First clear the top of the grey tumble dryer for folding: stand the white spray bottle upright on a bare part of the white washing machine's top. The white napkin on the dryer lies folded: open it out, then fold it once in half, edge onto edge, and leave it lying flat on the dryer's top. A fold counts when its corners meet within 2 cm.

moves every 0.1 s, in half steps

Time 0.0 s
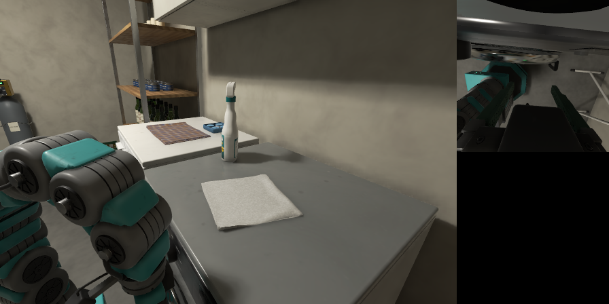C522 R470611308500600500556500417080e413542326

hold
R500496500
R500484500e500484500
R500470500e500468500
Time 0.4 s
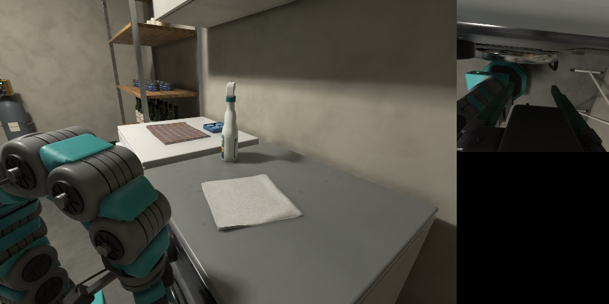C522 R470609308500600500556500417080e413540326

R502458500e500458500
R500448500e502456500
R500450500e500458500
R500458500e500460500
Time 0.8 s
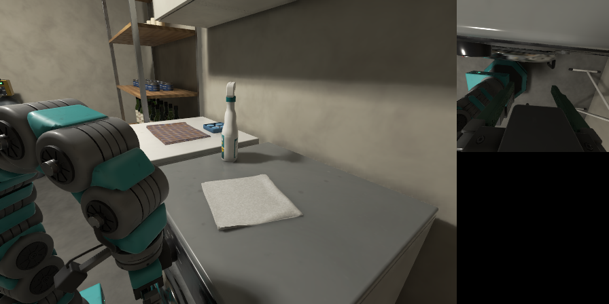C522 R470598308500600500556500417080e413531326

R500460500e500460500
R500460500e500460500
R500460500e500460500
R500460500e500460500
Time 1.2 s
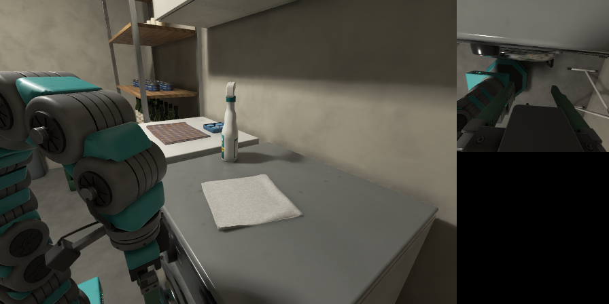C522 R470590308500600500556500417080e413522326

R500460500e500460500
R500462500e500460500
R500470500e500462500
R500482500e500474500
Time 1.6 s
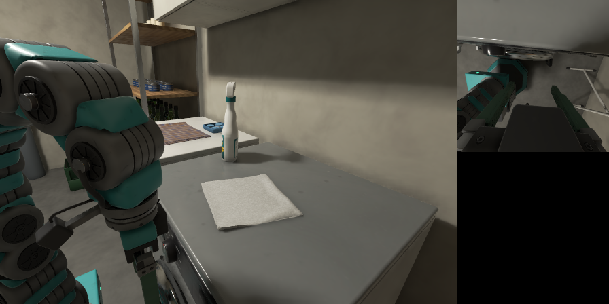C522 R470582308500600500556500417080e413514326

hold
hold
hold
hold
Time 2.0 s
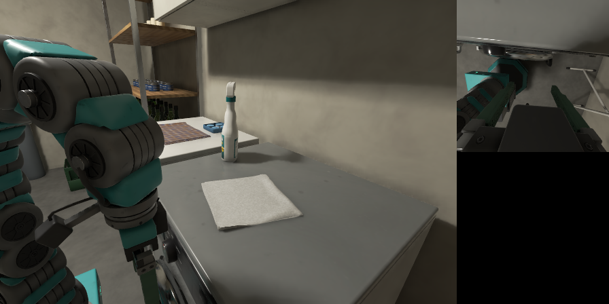C522 R470582308500600500556500417080e413512326

R501468508507498491500
R505436517513496482497
R504416526517494477500
R508410535520492474495
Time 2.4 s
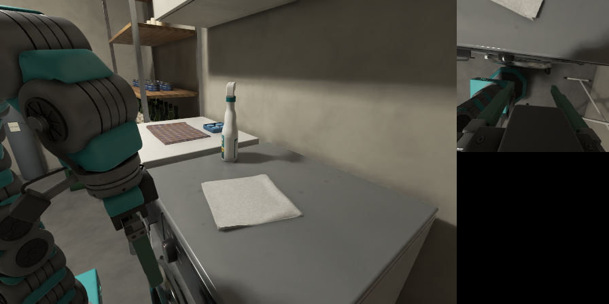C522 R470568312513599510559500419075e406510322

R512416549522488474500
R518428562523484476500
R522444575523482478500
R525454583523480480500
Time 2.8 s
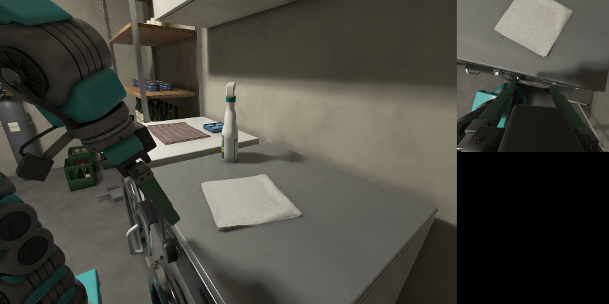C522 R475553326528592528568502427075e400509318

R524458587523478480500
R526460589523478478497
R524458589523478478500
R525460591523476480496
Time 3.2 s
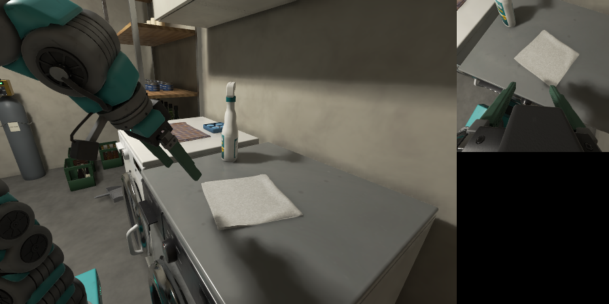C522 R479546343534583545578501438073e400510315

R525462595525476482500e517506493
R526468599526476484500
R525474603524474486500
R525480607525474490496
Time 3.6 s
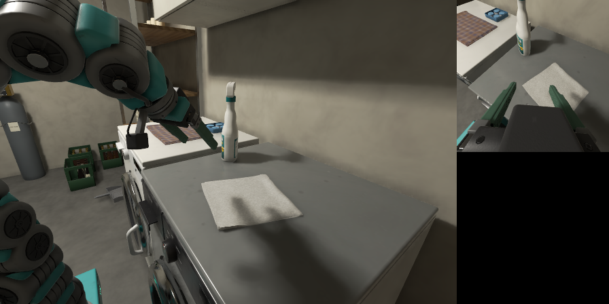C522 R486538367531568566590501456067e406511314

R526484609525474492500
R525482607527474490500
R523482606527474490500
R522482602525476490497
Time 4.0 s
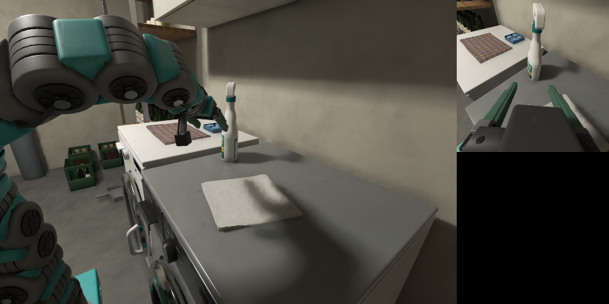C522 R492535390521553582597502475064e420515316

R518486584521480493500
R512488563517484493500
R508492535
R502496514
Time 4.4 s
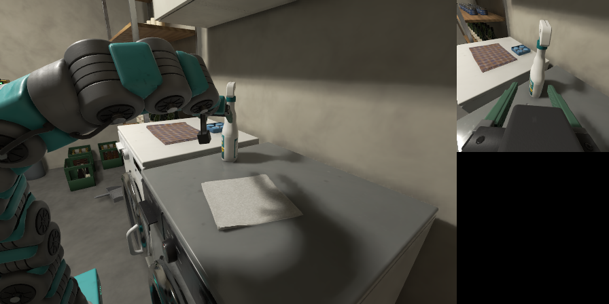C522 R494533402514545588599500484064e429518319

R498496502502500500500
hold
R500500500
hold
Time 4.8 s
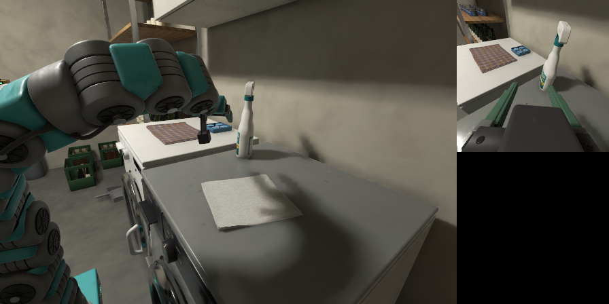C522 R494533402514544589599500484064e429518319

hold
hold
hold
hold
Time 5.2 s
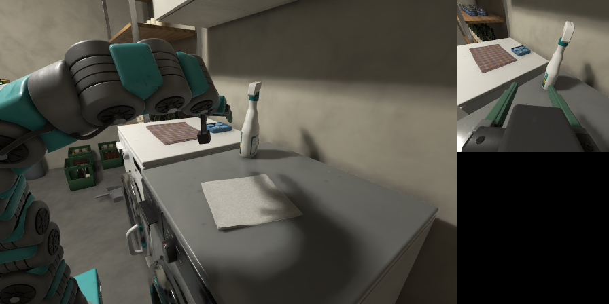C522 R494533402514544589599500484064e429518319

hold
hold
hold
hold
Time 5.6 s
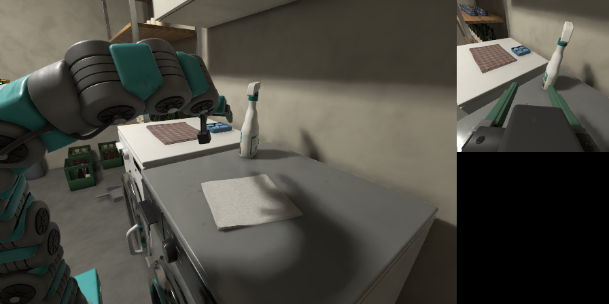C522 R494533402514544589599500484064e429518319

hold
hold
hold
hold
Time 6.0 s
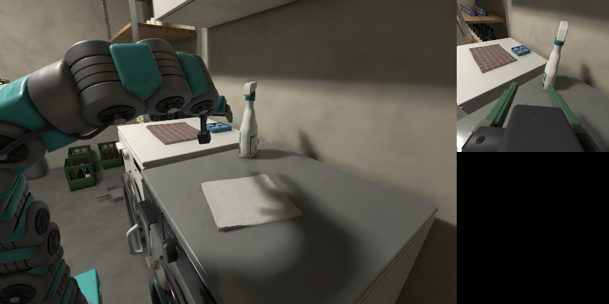C522 R494533402514544589599500484064e429518319

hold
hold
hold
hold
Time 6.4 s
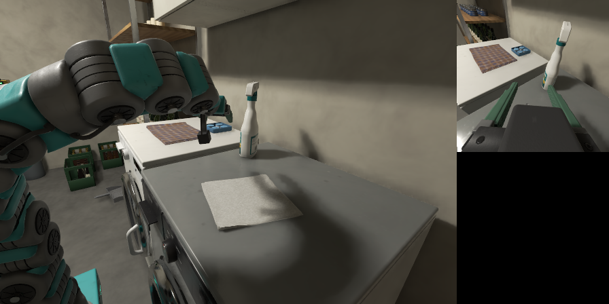C522 R494533402514544589599500484064e429518319

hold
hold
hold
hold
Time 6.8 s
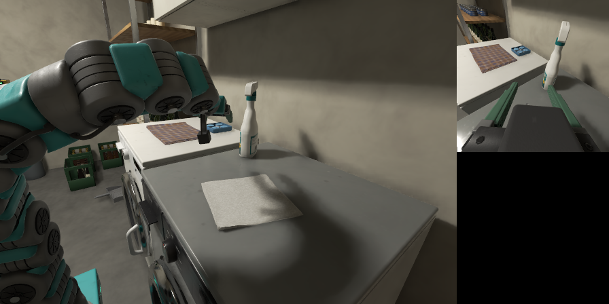C522 R494533402514544589599500484064e429518319

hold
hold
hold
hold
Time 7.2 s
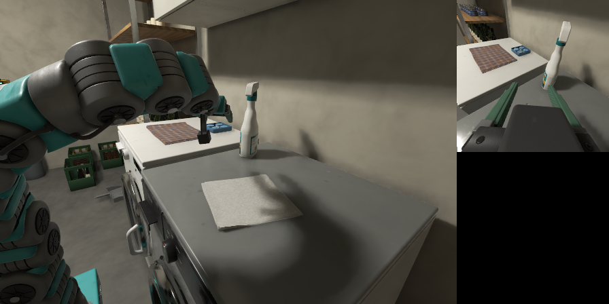C522 R494533402514544589599500484064e429518319

hold
hold
R515496518504506497500
R533492539510514496500
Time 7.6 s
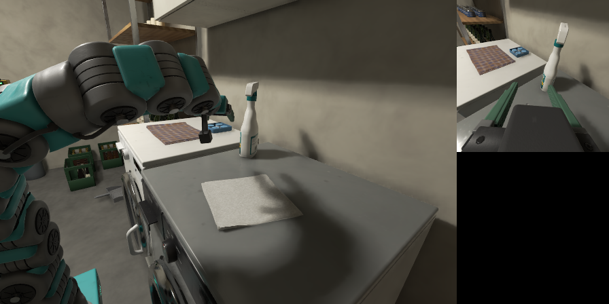C522 R497533405517542589598500481064e430518320

R546488558514522496500
R553486564515526495500
R555486566517526495500
R553488562517526493500
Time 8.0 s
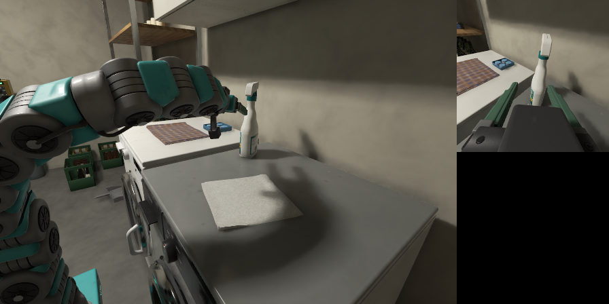C522 R508530419534531589594500465064e431518328

R542488550515524494500e492500542
R530490536512518496500
R517496518506510497500
R507496507
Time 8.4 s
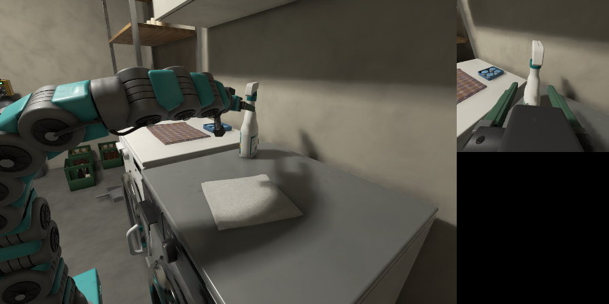C522 R514528425543525587589500455064e431519335

R502498500502502500500
hold
hold
hold
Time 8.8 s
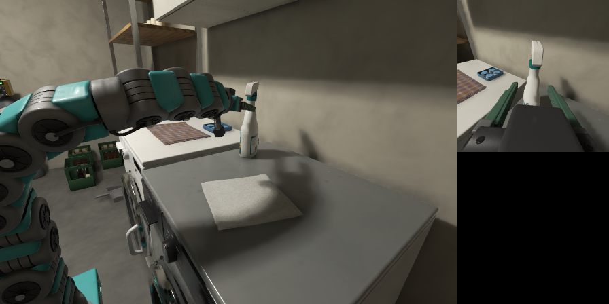C522 R514528425544524586589500455064e431519335

hold
hold
R497496496
hold
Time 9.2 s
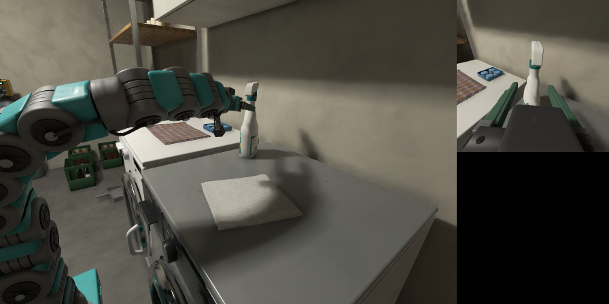C522 R514528425544524586589500455064e430519335

hold
hold
R514496522507500495494
R526492547517500491490
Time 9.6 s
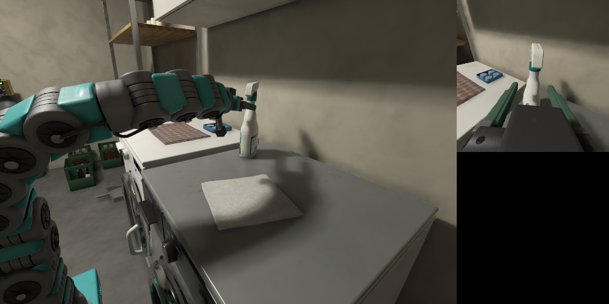C522 R516528429544520587589500455063e432519335

R533494557521500491500
R531492556519500491490
R529494552513502494500
R524498549507502495495
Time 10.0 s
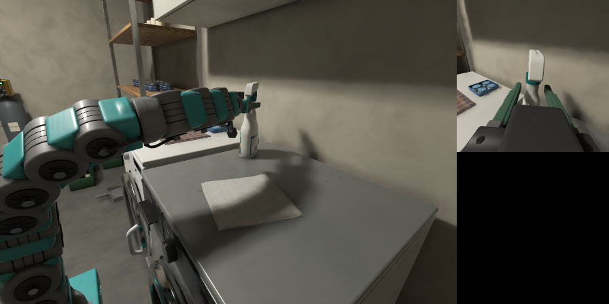C522 R523527441545509589589500455045e442525340

R521500545
R518502540
R509498521
hold
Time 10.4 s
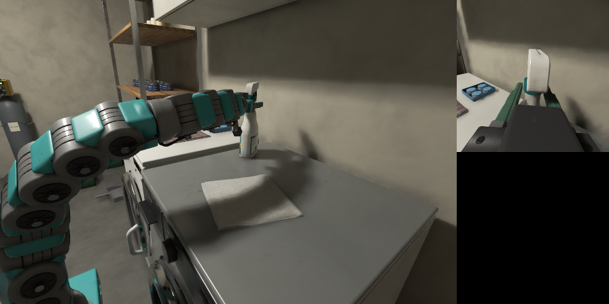C522 R527528448545508589589500455044e447527348

R497494496
R498496498502500500490
hold
hold
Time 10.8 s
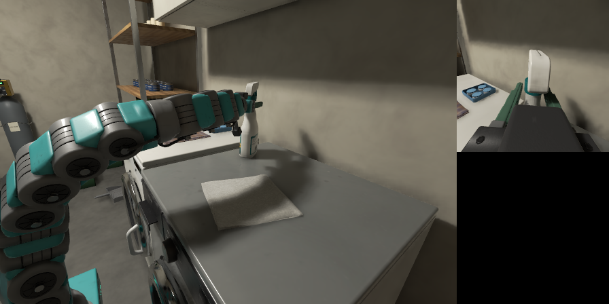C522 R526528448545507589589500455044e447528347

hold
hold
hold
R500498498500500500466
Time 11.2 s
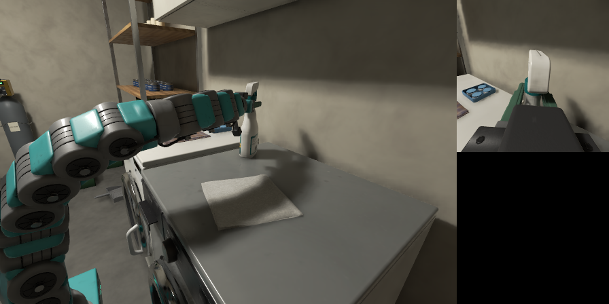C522 R526527448545507589589500455030e447528347

hold
hold
hold
hold
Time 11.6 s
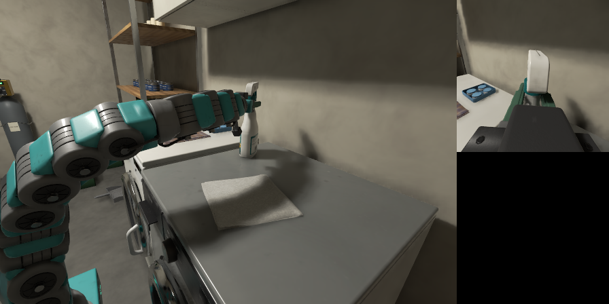C522 R526528448545507589589500455029e447528347

hold
R500494498
R500490498
R499484496
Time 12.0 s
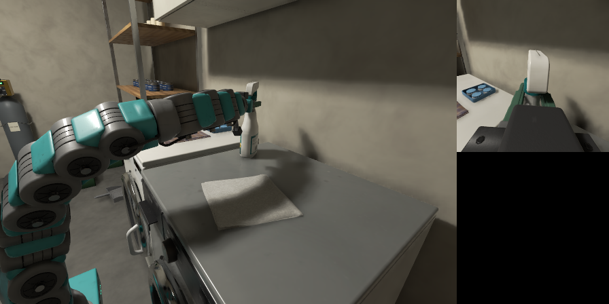C522 R527527448545507589589500455029e447527348

R497478494
R497476496
R500474498
R500474498
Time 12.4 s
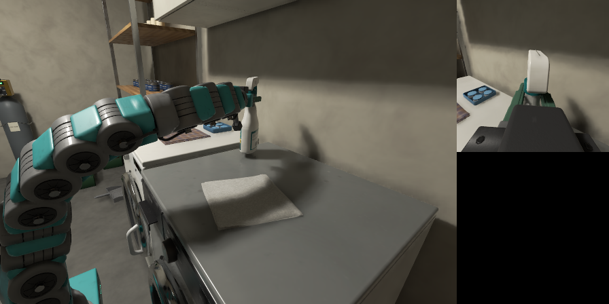C522 R526523448545507589589500455029e446526349

R499476496
R499482496
R500486498
R500490498
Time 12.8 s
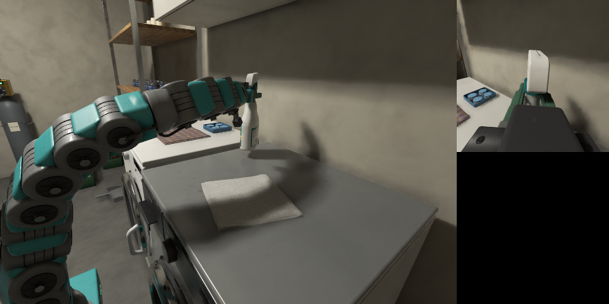C522 R526520448545507589589500455029e446525350

hold
hold
hold
R491492518500502500500
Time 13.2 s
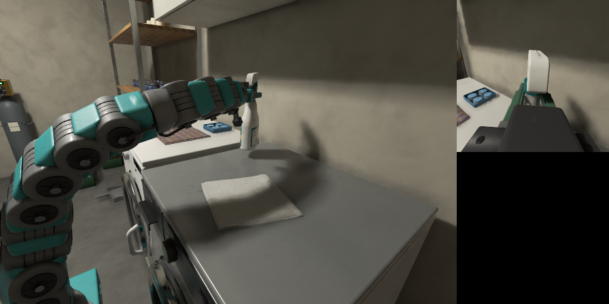C522 R526519448545507589589500455029e446524350

R480490542500504500500
R472490563500504500500
R467488572500504500500
R464488579500506500500
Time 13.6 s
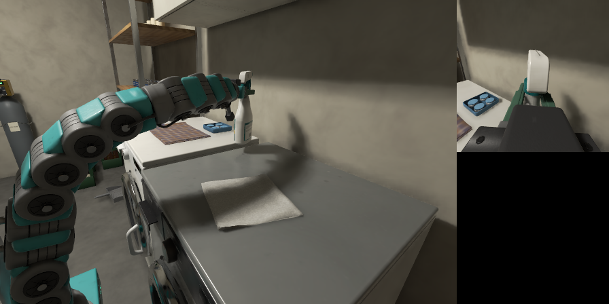C522 R521518463548507587588500452029e442523360

R462488581
R462490581500504500500
R464494581500504500500
R465498583500504500500
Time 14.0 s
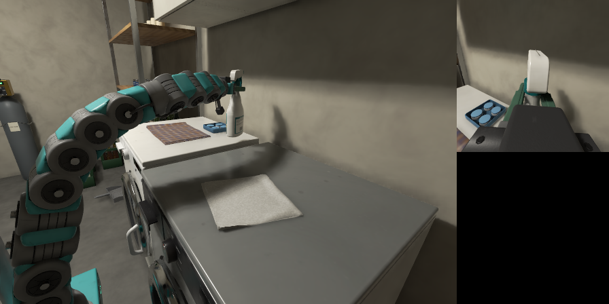C522 R514517480551507586586499449029e435523377

R466502580500504500500
R469506570502504500500
R471510557
R480520538
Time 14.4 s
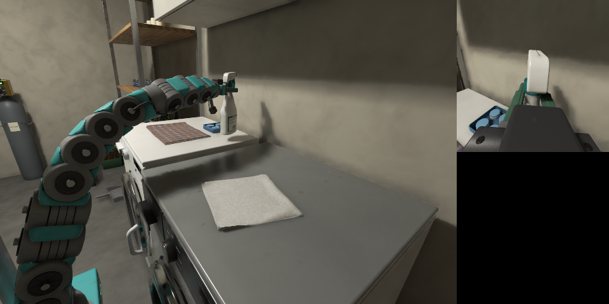C522 R507520498553507585585500447029e431527392

R489526518
R493518505
hold
hold
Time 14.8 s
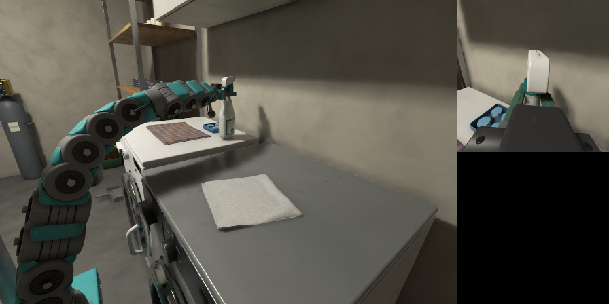C522 R506524499553507585585500447029e429528393

R501492494
R501494496
hold
hold
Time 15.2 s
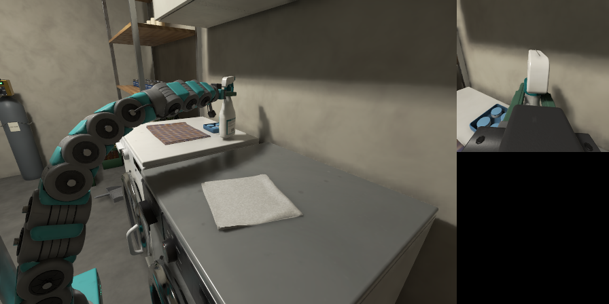C522 R506524499553507585585500447029e430528393

hold
R499492496
hold
R499494494
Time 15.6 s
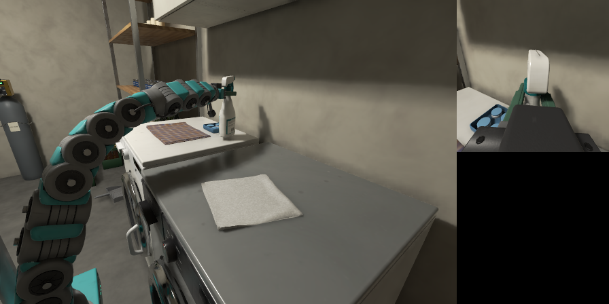C522 R506524499553507585585500447029e430528393

hold
hold
R500498498
R499502496
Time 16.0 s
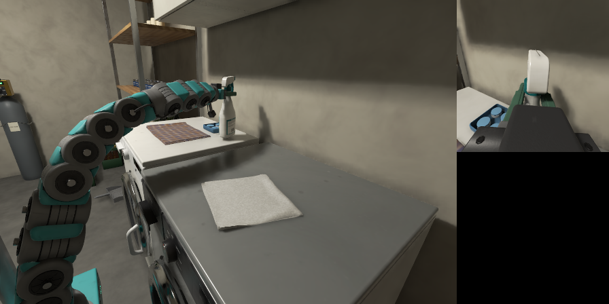C522 R506524499553507585585500447029e430528393

R499506496
R497506496
R497508496
R497508496
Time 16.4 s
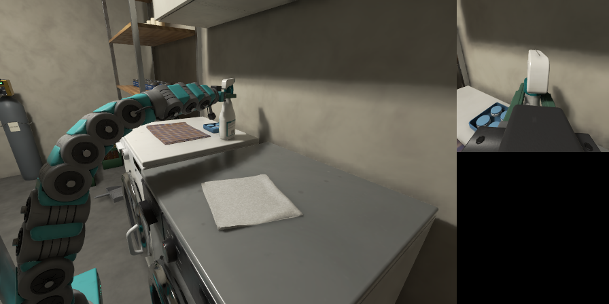C522 R506526499553507585585500447029e430528393

R499508496
R499508496
R498510498
R500496498
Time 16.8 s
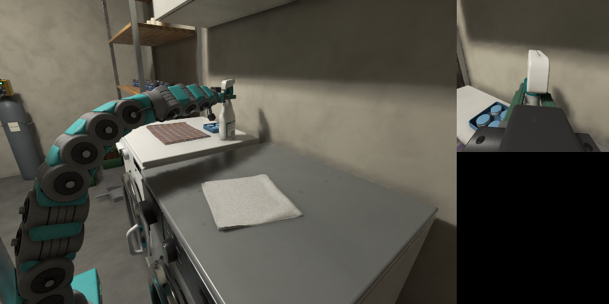C522 R506527499553506585585500447029e430528392

hold
hold
hold
hold
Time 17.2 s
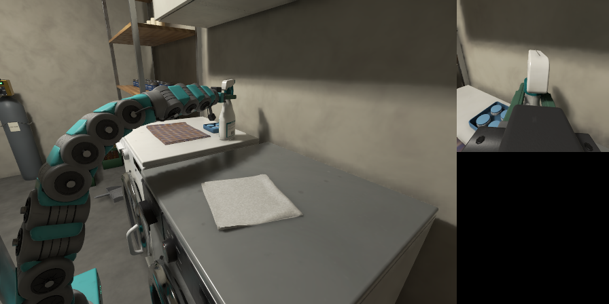C522 R506527499553507585585500447029e430529392

hold
R499498496500500500519
hold
hold
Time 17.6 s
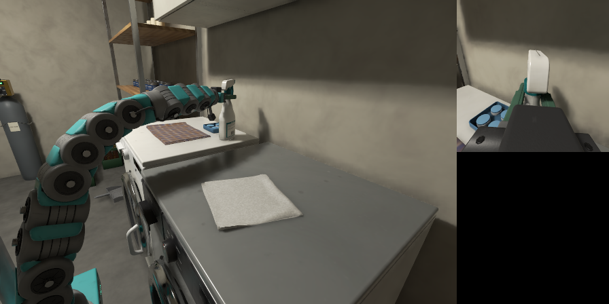C522 R506527499553507585585500447034e430529392

hold
hold
hold
R492498485
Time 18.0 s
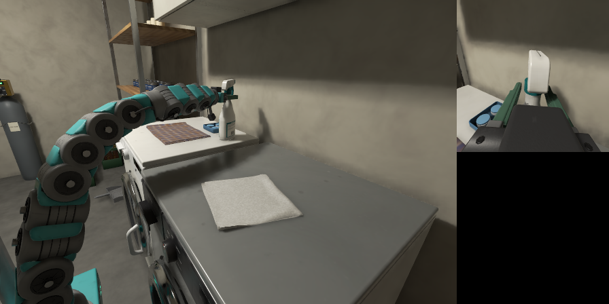C522 R506528499553507585585500447048e430529393

R477496459
R461494435
R455494418500502500500
R459502411495506505503
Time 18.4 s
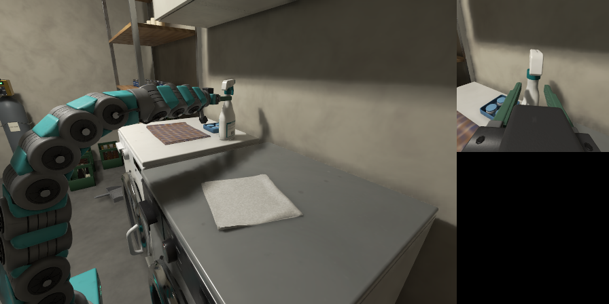C522 R498527487553506585585500447048e425524378

R478510402487510510500
R497516395482514515507
R507524394477518520500
R511522393477520520509
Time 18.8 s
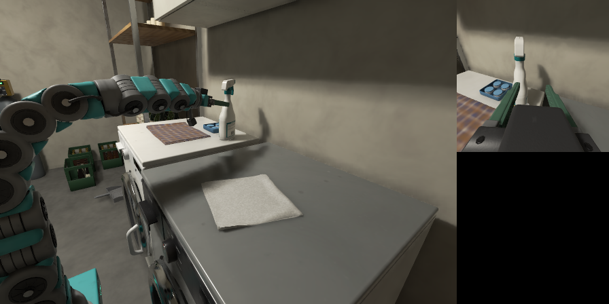C522 R495531465559520578579502439055e409519369

R513526393475520520500
R513522391475520522504
R513524393477520522500
R513528393477520522503
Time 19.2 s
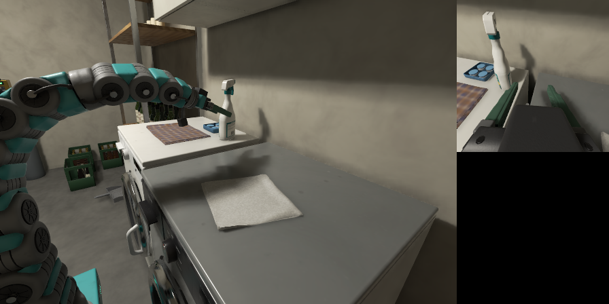C522 R498537440565544562568502427066e400517367

R511526391477518522500
R511524391479518522503
R515524392483518521500e507492493
R517526394485520523500
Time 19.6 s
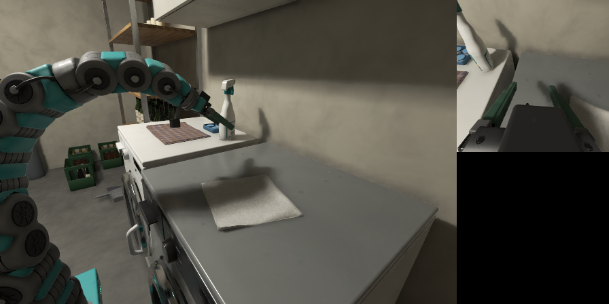C522 R500543417564561546558501418069e399515364

R520530396486520525500
R520532396486518525505
R519530394488518524500
R517526394487518522500
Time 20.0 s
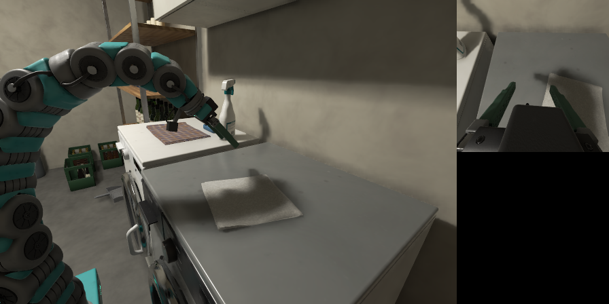C522 R503550395558575532546503411074e405513360

R515528394487518522500
R515528394487518522505
R518528396487518522500
R515524406489518520500
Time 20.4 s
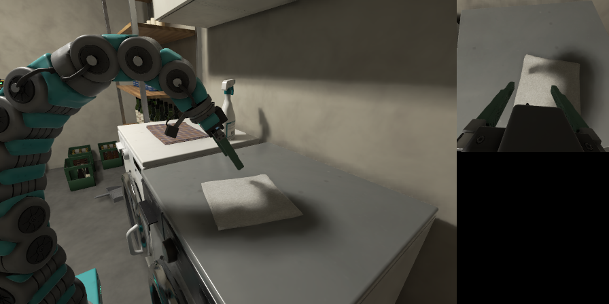C522 R507556373548586519534501406079e414512354

R512518425490514516500
R506512450494510511500
R504506475
hold
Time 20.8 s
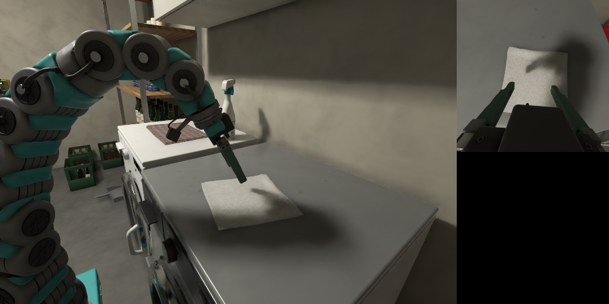C522 R508558365543589513528500404079e419512351

hold
hold
hold
hold
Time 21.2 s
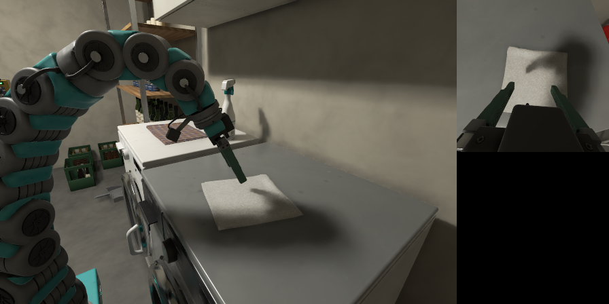C522 R508558365543589513528500404079e419512351

R502500500
hold
hold
hold
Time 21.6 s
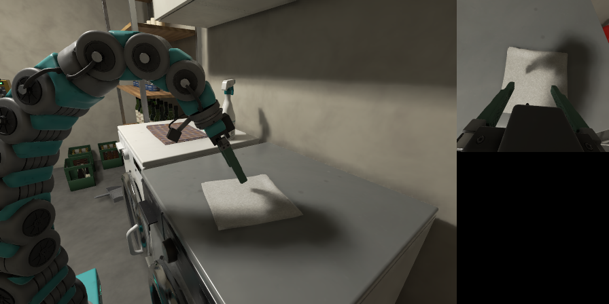C522 R508558365543589513528500404079e419512351

R499520496497500507500
R499540496496500513500
R501548496496500515500
R501546494496498513500
